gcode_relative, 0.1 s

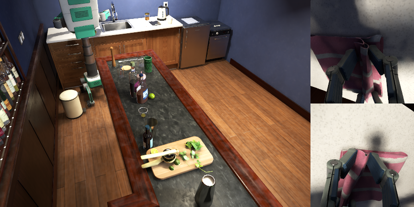R 386 -61 934, 0 34 -94, -1 94 34, 20. L 503 -74 934, -1 35 -94, 0 -94 -35, 20. Base. Camera -2947 513 2069, 69 -38 -62, -49 -87 -1

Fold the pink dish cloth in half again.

T1 G91 G1 X0.8 Y-2.8 Z0.0 A-1.1 B0.1 C0.0 S19.6
T2 G91 G1 X-0.1 Y-2.3 Z0.0 A-1.1 B0.1 C0.0 S19.8
